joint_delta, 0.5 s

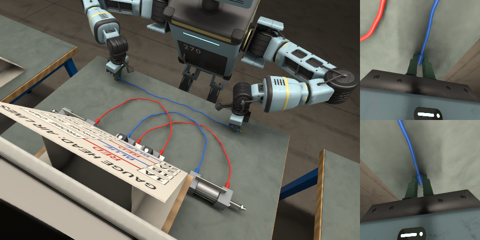R joints 136 71 -118 135 -100 89 -25, 360 -348 14, 0 -21 -98, 100 -1 0, 14. L joints 137 60 -119 135 83 -86 164, 365 296 14, 0 20 -98, -100 0 0, 14. Torso joints 378. Base. Camera 920 220 739, -54 -19 -82, -43 90 8

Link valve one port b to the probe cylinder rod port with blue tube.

R580509515492558538389487 L569480525489573475412487 B500500500
